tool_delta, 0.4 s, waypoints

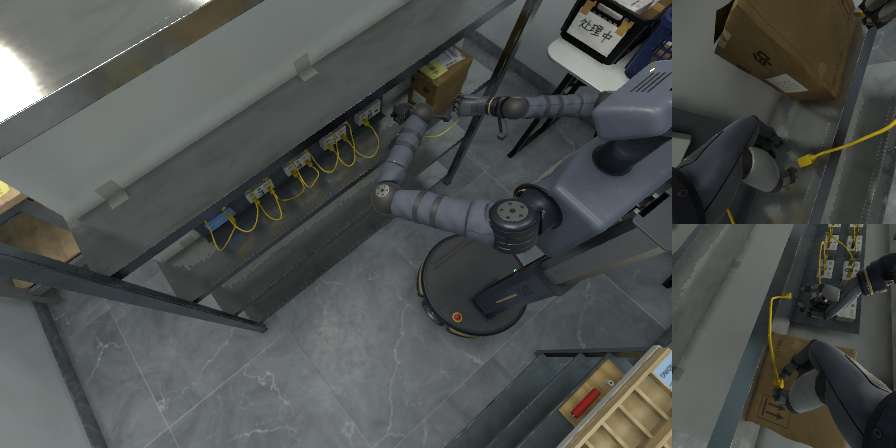R 386 1070 886, -14 57 81, -98 0 -18, 3, tips 15 34 124, 16 58 125, 7 45 63, -11 43 56, -22 42 51. L 166 1085 809, -23 97 -1, 6 0 -100, 13, tips 15 -27 125, 15 -67 125, 6 -43 74, -10 -40 66, -22 -39 59. Base. Camera 2026, -7 93 36, 100 8 0

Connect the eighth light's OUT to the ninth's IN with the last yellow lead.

R500500500500500500497t501514495i502486495m500500500r500500500l501500500 L503500504500449500499t500500500i500501500m500500500r500500500l501500499 B500500500
